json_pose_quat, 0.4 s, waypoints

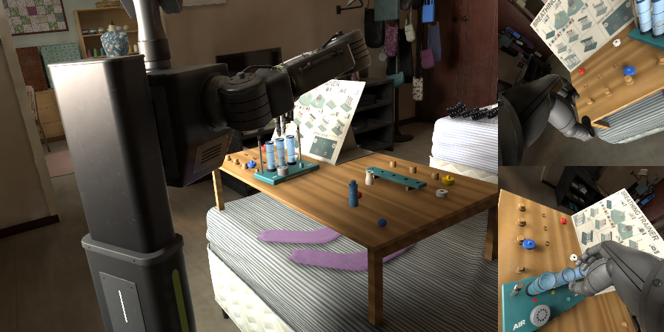R 552 -13 367, 0 0 -100, 95 32 0, 29, tips 13 19 104, 20 60 105, 5 60 105, -8 34 55, -18 33 50. L 541 277 351, 0 0 -100, -94 34 0, 24, tips 13 -14 90, 13 -64 91, 5 -37 62, -8 -34 56, -18 -33 50. Base. Camera -618 -662 698, 79 53 -31, 53 -84 -10
{"right": {"position": [0.552, -0.013, 0.367], "rotation": [0.000, -0.585, -0.811, 0.001], "gripper": 0.029, "thumb": [0.013, 0.019, 0.104], "index": [0.020, 0.060, 0.105], "middle": [0.005, 0.060, 0.105], "ring": [-0.008, 0.034, 0.055], "little": [-0.018, 0.033, 0.050]}, "left": {"position": [0.541, 0.277, 0.351], "rotation": [0.001, 0.575, -0.818, 0.000], "gripper": 0.024, "thumb": [0.013, -0.014, 0.090], "index": [0.013, -0.064, 0.091], "middle": [0.005, -0.037, 0.062], "ring": [-0.008, -0.034, 0.056], "little": [-0.018, -0.033, 0.050]}, "base": [0.000, 0.000, 0.000]}

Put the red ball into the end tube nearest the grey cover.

{"right": {"position": [0.520, -0.107, 0.354], "rotation": [0.003, -0.368, -0.930, 0.001], "gripper": 0.033, "thumb": [0.013, 0.016, 0.104], "index": [0.020, 0.062, 0.105], "middle": [0.005, 0.062, 0.105]}, "left": {"position": [0.541, 0.276, 0.351], "rotation": [0.000, 0.575, -0.818, -0.001], "thumb": [0.013, -0.014, 0.091]}}
